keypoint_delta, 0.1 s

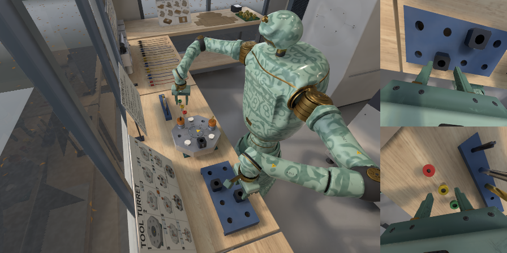R -73 756 927, -1 100 0, -100 -1 7, 52. L 186 717 325, 0 100 0, -27 0 96, 52. Base. Camera 1621, -2 73 69, 100 3 0

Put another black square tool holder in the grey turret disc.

R500500500 L502502497498501499501501500 B500500500
